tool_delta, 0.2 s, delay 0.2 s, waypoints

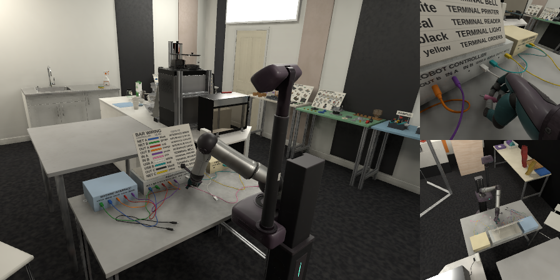R -104 875 1494, -44 88 17, 36 0 93, 1, tips 18 35 106, 19 56 107, 7 45 63, -11 43 56, -22 42 51. Base. Camera 901, 1 34 94, 100 -4 0

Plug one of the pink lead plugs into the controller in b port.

R505501488495499515499t501505497i501495497m500500500r500500500l501499501 B500500500
